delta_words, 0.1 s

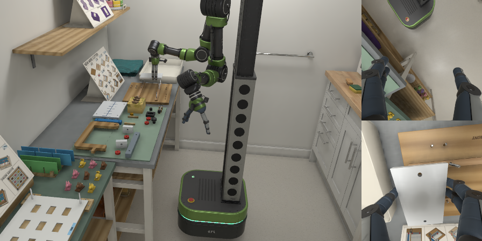R -159 847 2344, 0 100 -1, -4 -1 -100, 89, tips 0 -54 145, 12 52 147, -12 52 147. L 99 781 1462, 1 100 6, 73 4 -69, 126, tips 0 75 145, 12 -74 147, -12 -74 147. Base. Camera 949, 1 46 89, 100 -3 0

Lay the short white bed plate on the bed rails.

R right 1 down 7 near 1 tipleft 1 close 15t500526498i500477499m500479499 L right 0 B500500500
